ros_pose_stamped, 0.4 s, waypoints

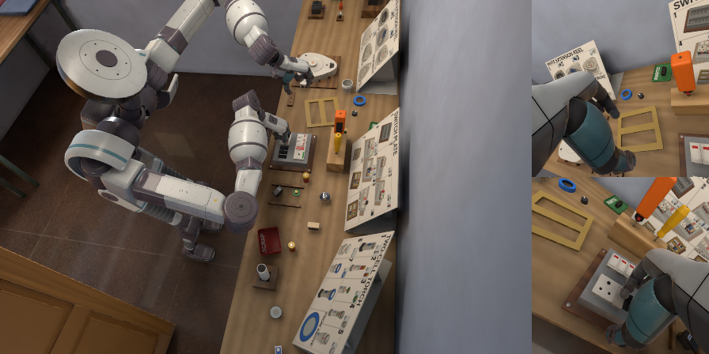R 550 203 84, -11 1 -99, 99 0 -11, 33, tips 21 21 153, 22 93 154, 9 54 93. L 634 347 256, 0 0 -100, -85 -53 -1, 41, tips 21 -16 153, 21 -101 154, 9 -54 92. Base. Camera 845 -699 1335, -21 48 -85, 97 20 -13
right_pose: {position: {x: 0.5500, y: 0.2030, z: 0.0836}, orientation: {x: -0.708, y: -0.704, z: 0.037, w: 0.042}}
right_gripper: {position: 0.0327}
right_thumb: {thumb_x: 0.0211, thumb_y: 0.0207, thumb_z: 0.1529}
right_index: {index_x: 0.0216, index_y: 0.0932, index_z: 0.1538}
right_middle: {middle_x: 0.0087, middle_y: 0.0543, middle_z: 0.0926}
left_pose: {position: {x: 0.6343, y: 0.3473, z: 0.2556}, orientation: {x: -0.874, y: 0.486, z: -0.001, w: 0.003}}
left_gripper: {position: 0.0411}
left_thumb: {thumb_x: 0.0213, thumb_y: -0.0160, thumb_z: 0.1530}
left_index: {index_x: 0.0208, index_y: -0.1007, index_z: 0.1541}
left_middle: {middle_x: 0.0088, middle_y: -0.0543, middle_z: 0.0924}
base: {forward: 0.0000, left: 0.0000, turn_left: 0.000}

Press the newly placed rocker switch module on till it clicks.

right_pose: {position: {x: 0.5520, y: 0.1932, z: 0.0986}, orientation: {x: -0.707, y: -0.704, z: 0.050, w: 0.049}}
right_gripper: {position: 0.0382}
right_thumb: {thumb_x: 0.0211, thumb_y: 0.0172, thumb_z: 0.1534}
right_index: {index_x: 0.0205, index_y: 0.1019, index_z: 0.1557}
right_middle: {middle_x: 0.0087, middle_y: 0.0547, middle_z: 0.0923}
left_pose: {position: {x: 0.6351, y: 0.3484, z: 0.2557}, orientation: {x: -0.874, y: 0.486, z: 0.000, w: 0.002}}
left_gripper: {position: 0.0414}
left_thumb: {thumb_x: 0.0213, thumb_y: -0.0158, thumb_z: 0.1530}
left_index: {index_x: 0.0209, index_y: -0.1014, index_z: 0.1545}
left_middle: {middle_x: 0.0088, middle_y: -0.0547, middle_z: 0.0922}
base: {forward: 0.0000, left: 0.0002, turn_left: 0.000}
